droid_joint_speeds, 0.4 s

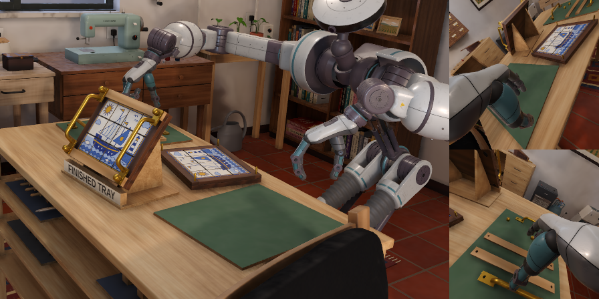R joints -52 106 94 109 78 -61 38, 750 -376 103, -3 15 -99, 100 5 -2, 85, tips 21 -14 152, 22 129 153, 8 55 93. L joints 154 94 -107 124 93 -63 2, 589 424 121, 0 1 -100, -87 49 0, 66, tips 21 -15 153, 30 -101 155, 5 -101 154. Torso joints 288. Base. Camera 1639 1587 693, -51 -79 -32, -85 52 8

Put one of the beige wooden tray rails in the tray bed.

[-0.33, 0.10, 0.39, -0.04, -0.17, -0.15, 0.00, 0.29, 0.000, 0.000, 0.000, 0.000, 0.000, 0.000, 0.000, 0.000, 0.000, -0.01, 0.00, 0.03, 0.00, 0.01, -0.01, 0.00, 0.45, 0.000, 0.000, 0.000, 0.000, 0.000, 0.000, 0.000, 0.000, 0.000, -0.006, 0.000, 0.000, 0.000]
